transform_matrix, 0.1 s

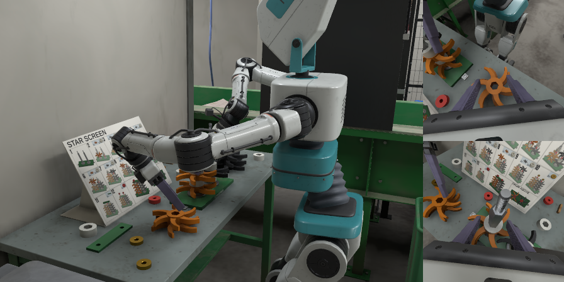R 424 30 122, 52 25 -82, 44 -90 0, 76. L 395 265 92, -44 -37 -82, -65 76 0, 76. Base. Camera -137 1348 630, 34 -90 -27, -93 -36 1
right matrix: 0.737 0.437 0.515 0.424 0.359 -0.899 0.249 0.030 0.572 0.001 -0.820 0.122; gripper: 0.076
left matrix: -0.620 -0.653 -0.435 0.395 -0.536 0.757 -0.373 0.265 0.573 0.002 -0.820 0.092; gripper: 0.076
base: 0.000 0.000 0.000

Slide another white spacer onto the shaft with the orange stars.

right matrix: 0.738 0.438 0.513 0.424 0.359 -0.899 0.250 0.030 0.571 0.000 -0.821 0.123; gripper: 0.079
